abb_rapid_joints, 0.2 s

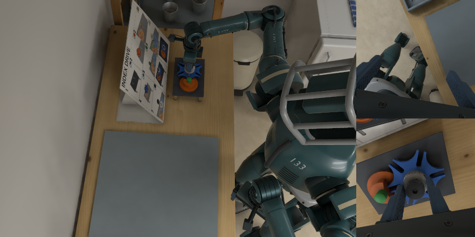R joints 101 122 -104 115 -97 88 -156, 205 -551 104, 0 0 -100, -49 -87 0, 35. L joints 115 41 -83 132 -60 94 -57, 273 117 289, 0 0 -100, 50 -87 0, 110. Torso joints 431. Base. Camera 606 316 1460, -18 -42 -89, -94 34 3
T_ROB_R: MoveAbsJ [100.7,121.5,-104.0,115.4,-97.1,87.9,-155.8], vmax, fine, tool0;
T_ROB_R: g_MoveTo 35.3;
T_ROB_L: MoveAbsJ [114.9,40.7,-82.6,131.6,-59.9,94.3,-56.5], vmax, fine, tool0;
T_ROB_L: g_MoveTo 110.0;
Set_torso [431.4];
Set_base [0.0,0.0,0.0];

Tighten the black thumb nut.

T_ROB_R: g_MoveTo 32.3;
Set_base [0.1,0.0,0.0];
